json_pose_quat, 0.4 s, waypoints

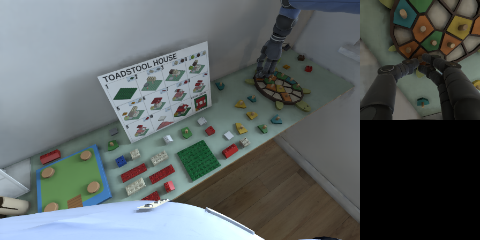R 908 -255 53, -4 0 -100, -95 -30 4, 0, tips 0 -13 176, 15 13 179, -15 6 176. Base. Camera 129 11 612, 56 13 -82, 22 -97 0
{"arm": {"position": [0.908, -0.255, 0.053], "rotation": [0.012, 0.805, -0.593, -0.016], "gripper": 0.000, "thumb": [0.000, -0.013, 0.176], "index": [0.015, 0.013, 0.179], "middle": [-0.015, 0.006, 0.176]}, "base": [0.000, 0.000, 0.000]}

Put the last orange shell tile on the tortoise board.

{"arm": {"position": [0.908, -0.255, 0.051], "thumb": [0.000, -0.007, 0.174], "index": [0.015, 0.004, 0.175]}}
